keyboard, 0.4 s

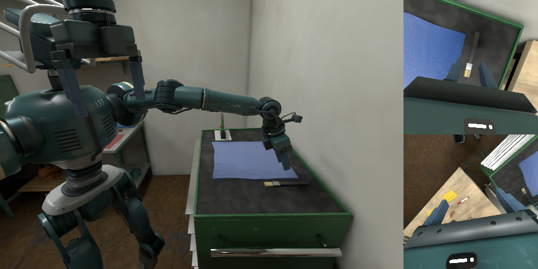R -165 71 333, 0 100 0, 52 0 85, 110. L 264 360 540, 34 94 -1, 0 -1 -100, 40. Base. Camera 1415, -2 40 91, 100 5 0

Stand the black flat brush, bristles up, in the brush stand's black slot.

L> d2 f2 s4 i1 e1
